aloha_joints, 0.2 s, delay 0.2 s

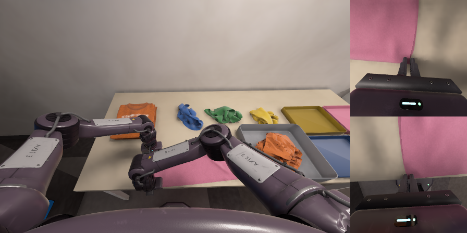R joints 62 -15 -117 77 -69 -27 -1, 270 112 14, 9 -5 -99, 9 -99 6, 5. L joints 70 26 -111 78 -59 -4 -32, 430 125 15, -12 -6 -99, -9 100 -5, 9. Torso joints 847. Base. Head 0 50. Camera 131 3 759, 64 0 -77, 0 -100 0
[1.225, 0.452, -1.941, 1.368, -1.027, -0.075, -0.566, 0.08, 1.075, -0.259, -2.037, 1.336, -1.199, -0.478, -0.012, 0.05, 0.847, 0.000, 0.000, 0.000, 0.000, 0.874]

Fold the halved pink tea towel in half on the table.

[1.217, 0.439, -1.943, 1.353, -1.025, -0.073, -0.567, 0.06, 1.075, -0.249, -2.042, 1.339, -1.194, -0.479, -0.017, 0.06, 0.847, 0.000, 0.000, 0.000, 0.000, 0.875]
